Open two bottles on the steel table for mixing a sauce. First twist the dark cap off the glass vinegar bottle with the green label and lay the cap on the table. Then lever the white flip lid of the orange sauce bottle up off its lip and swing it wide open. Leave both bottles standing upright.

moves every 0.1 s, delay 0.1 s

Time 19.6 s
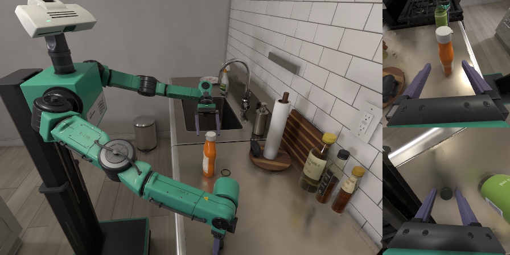C532 R524668344499600500540500592049e454590354 L521631444505559419400500494080e445595501

hold
hold
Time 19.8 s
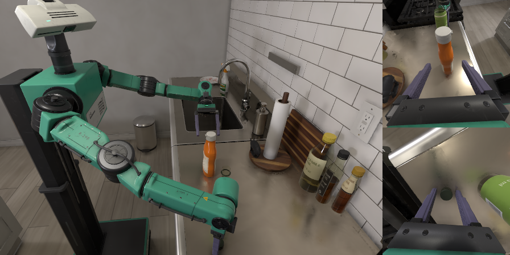C532 R524668344499600500540500592049e454591354 L520631444505559419400500494080e445595501

R498484500500502499500 L499503495
R497468499500505499497 L499509487
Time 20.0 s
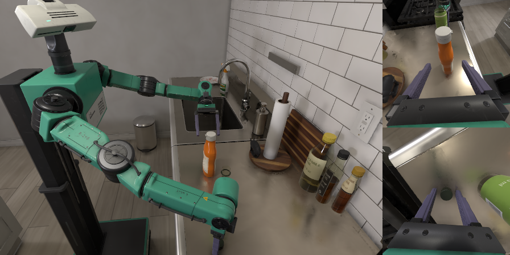C532 R524666344500600500541500591049e453590352 L521631444505558419400500494080e445595500

R493453501501509499507 L499514479
R489445507503514498490 L499517474
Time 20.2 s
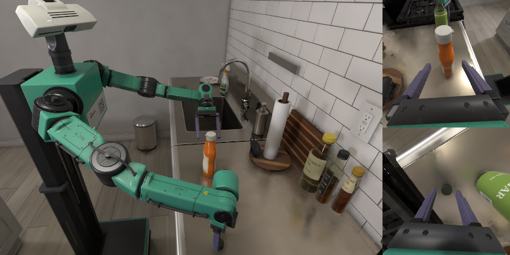C532 R523657344501600500546499589046e450588346 L521635439505559419400499494080e446596497

R481448520508522496491 L500519473
R474456532512529494461 L500519474
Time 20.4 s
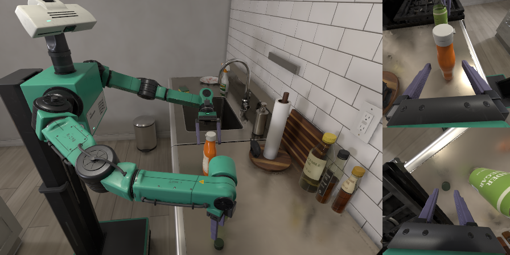C532 R520645347505600504559493580037e444585339 L522639433504558419400499494080e447597492

R467469542516532493500 L500516477
R464479549519534494500 L499513482
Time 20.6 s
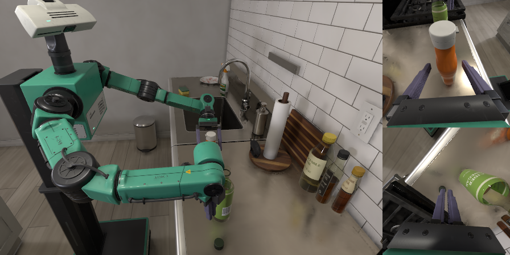C532 R513638355513598512575482563000e435584331 L522643428504558419400499494080e448596486

R462485553522534495500 L499509487500499499500
R464486555525534497500 L499506492e503490476
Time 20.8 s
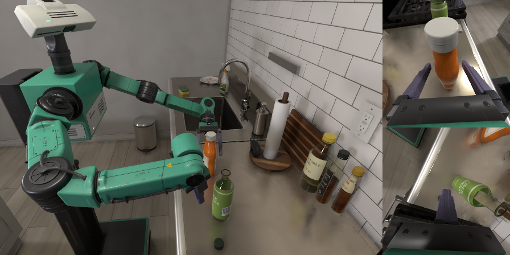C532 R506635366522595522587471539000e425581325 L522645424505558419400500494080e449595481

R470485559528534499500 L498503497e503490482
R478484561530534500500 L498500499500500500460
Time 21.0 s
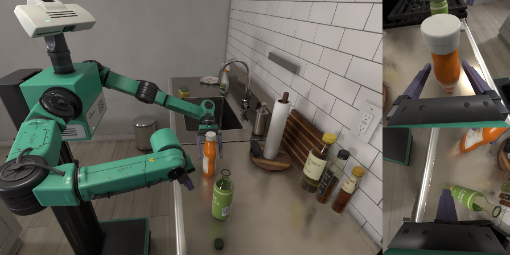C532 R499632378531589533593464510000e418576322 L522646423505558419400500494080e449593477

R489483563531532502500 L498499501500500500460
R500481565532530503500 L498498501500500500460
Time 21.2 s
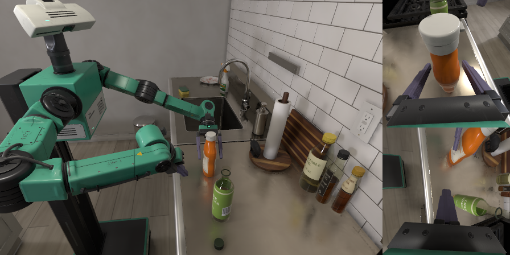C532 R496629391539581543592466480000e416574321 L522646423505558419400500494065e449592476

R511481564532527505500 L499499501500500500460
R519483562531524505500 L499499501500500500490
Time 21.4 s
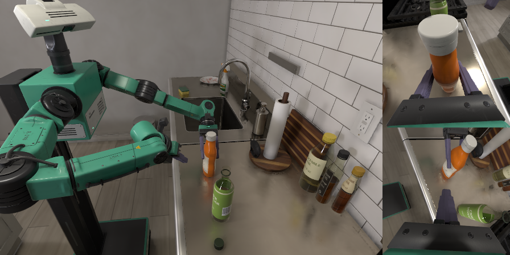C532 R498625404546572552586477455000e419578322 L522646423505558419400500494050e449592476

R522488555526518504500 L499499501500500500490
R521493546520513504500 L499499501500500500490
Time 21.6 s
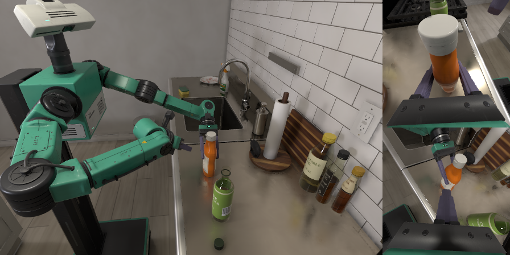C532 R502623416551563558580490440000e425585326 L522646423505558419400500494050e449592476

R518498535512508502500
R515501524506504501500
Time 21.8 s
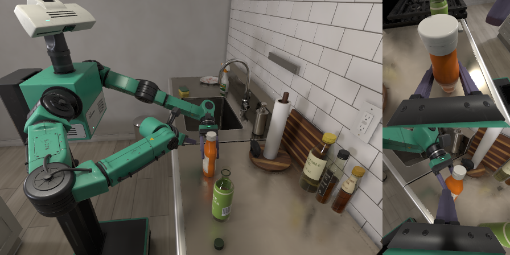C532 R505622422553559561576498435000e428588328 L522646423505558419400499494050e449592476

R509501513
hold
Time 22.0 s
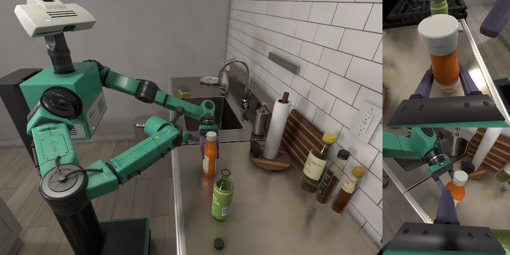C532 R508623427554558561575500434000e432592332 L522646423505558419400499494050e449592476

R500500501
hold
R500500501
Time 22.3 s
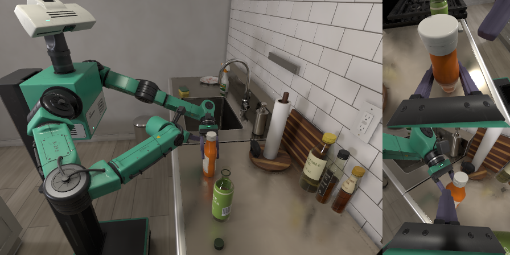C532 R509623427554558561575500434000e433593332 L522646423505558419400500494050e449592476

R505500502
R511500503
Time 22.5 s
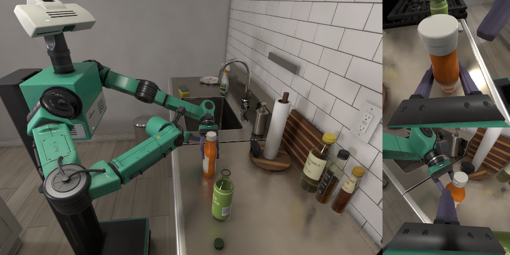C532 R510623427554558561575500434000e434593333 L522646423505558419400500494050e449592476

R512500503
R510500504
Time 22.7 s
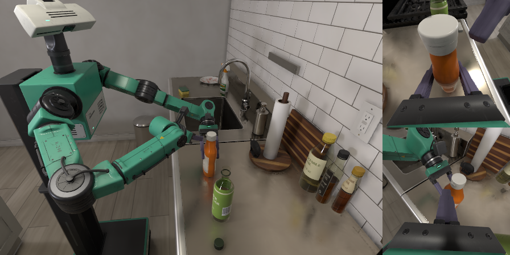C532 R513623428554558561575500434000e436594335 L522646423505558419400499493050e449592476

R507500503
R504499502
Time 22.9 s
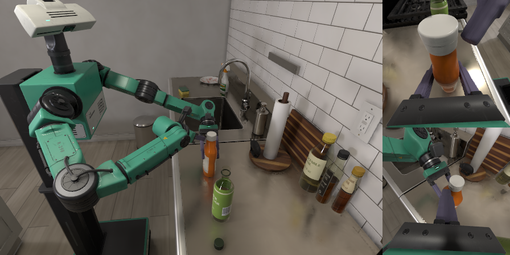C532 R515624428554558561575500434000e437595336 L522646423505558419400499493050e449592476

R502497500
R501494500
